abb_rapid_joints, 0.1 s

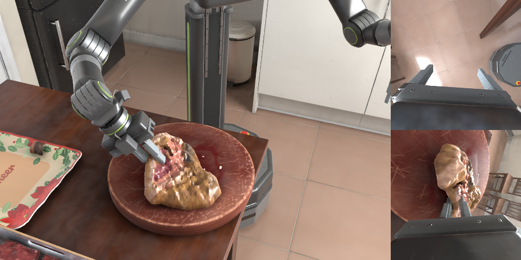R joints 20 52 75 83 -88 -160, 540 -445 97, 24 53 -81, 35 74 58, 17. L joints 40 18 80 33 -105 122, 635 241 110, 19 -25 -95, -93 -35 -10, 110. Torso joints 696. Camera 1212 -646 754, -71 32 -63, 41 91 0
T_ROB_R: MoveAbsJ [20.2,51.6,74.9,82.9,-88.0,-159.6], vmax, fine, tool0;
T_ROB_R: g_MoveTo 16.8;
T_ROB_L: MoveAbsJ [39.6,18.2,80.1,33.0,-105.1,121.7], vmax, fine, tool0;
T_ROB_L: g_MoveTo 110.0;
Set_torso [696.3];

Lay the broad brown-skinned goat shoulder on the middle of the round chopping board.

T_ROB_R: MoveAbsJ [20.1,51.3,74.4,82.5,-87.9,-159.9], vmax, fine, tool0;
T_ROB_R: g_MoveTo 0.1;
